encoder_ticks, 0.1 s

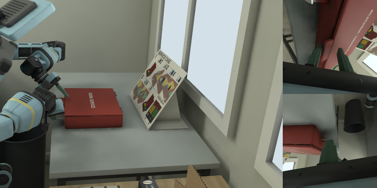R joints 82 81 -52 140 -78 50 138, 376 -188 902, 18 70 -69, -97 3 -22, 0. L joints 120 19 -90 137 41 -94 18, 421 -16 913, 67 -30 -68, 71 -2 71, 38. Torso joints 331. Base. Camera 363 -1547 1533, 25 90 -36, 97 -25 7
2982,2966,1462,3644,1163,2617,3621,0,3417,2261,1019,3609,2513,982,2257,38,331,0,0,2048

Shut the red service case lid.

2982,2966,1462,3644,1163,2617,3620,2,3412,2260,1013,3607,2504,984,2258,38,331,0,0,2048
